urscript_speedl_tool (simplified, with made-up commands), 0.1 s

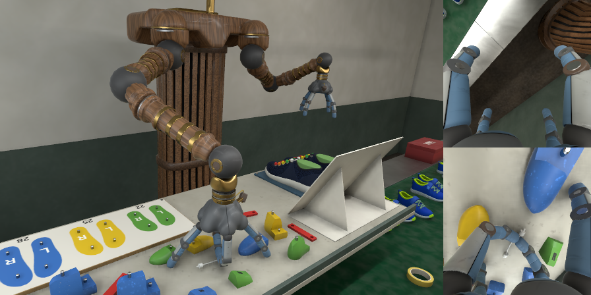R 21 552 730, 0 100 -1, 22 -1 -97, 0, tips 0 -8 163, 131 0 168, 0 8 163, -131 0 169. L 559 337 1800, 0 100 0, -79 0 -62, 195, tips 0 110 179, 110 0 179, 0 -110 179, -110 0 179. Base. Camera 557, 1 31 95, 100 -4 0

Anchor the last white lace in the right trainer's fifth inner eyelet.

right: speedl(in_tool([0.000, 0.002, -0.032, 0.00, 0.00, 0.00]), a=5)
right: rq_move(255)
right: set_thumb([0.000, 0.000, 0.000])
right: set_index([-0.015, 0.000, 0.009])
right: set_middle([0.000, 0.000, 0.000])
right: set_ring([0.000, 0.000, 0.000])
left: speedl(in_tool([0.000, 0.000, 0.000, 0.00, 0.00, 0.00]), a=5)
left: rq_move(0)
left: set_thumb([0.000, 0.000, 0.000])
left: set_index([0.000, 0.000, 0.000])
left: set_middle([0.000, 0.000, 0.000])
left: set_ring([0.000, 0.000, 0.000])
set_base([0.000, 0.000, 0.00])
